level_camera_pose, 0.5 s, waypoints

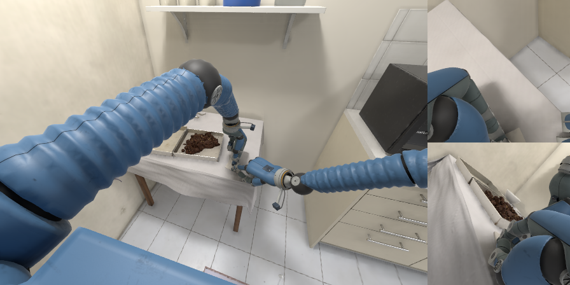R 188 739 576, -11 93 35, -62 -34 71, 0, tips 56 124 151, 50 175 193, 9 64 103, -19 60 95. L 123 701 687, -13 90 -42, -43 -43 -80, 0, tips 25 -60 200, 31 -83 200, 11 -72 101, -19 -69 91. Camera 1479, 0 64 77, 100 0 0
R547685394489593535438466571000t500500500i500500500m500500500r500500500 L531675422487590458457457420000t500500500i500500500m500500500r500500500

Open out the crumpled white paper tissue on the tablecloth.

R547686394488593535438466571000 L531676421487590458458457420000t502483495i502513496m500500501
